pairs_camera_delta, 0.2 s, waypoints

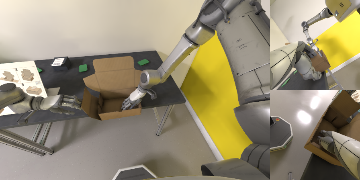R 31 106 681, 30 60 74, -95 28 15, 40, tips 30 105 101, 29 155 105, 5 166 110, -19 157 105. L -315 107 566, 64 44 62, -75 51 42, 64, tips 12 -11 134, 25 -91 135, 6 -91 135, -11 -92 131. Base. Camera 1453, 0 -67 -74

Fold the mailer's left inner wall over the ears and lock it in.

R: position x=+1 y=+3 z=+2 rotation rx=+0.1 ry=+1.7 rz=-1.8 grip=-3 thumb thumb_x=+0 thumb_y=-1 thumb_z=+1 index index_x=+0 index_y=-1 index_z=+1 middle middle_x=+0 middle_y=-4 middle_z=+4 ring ring_x=-1 ring_y=-1 ring_z=+1 | L: position x=+49 y=-17 z=-6 rotation rx=+0.1 ry=+0.5 rz=-0.6 grip=-1 thumb thumb_x=+0 thumb_y=+1 thumb_z=+0 index index_x=+0 index_y=+0 index_z=+0 middle middle_x=+0 middle_y=+0 middle_z=+0 ring ring_x=+0 ring_y=+0 ring_z=+0 | base forward=+0 left=+0 turn_left=+0.0
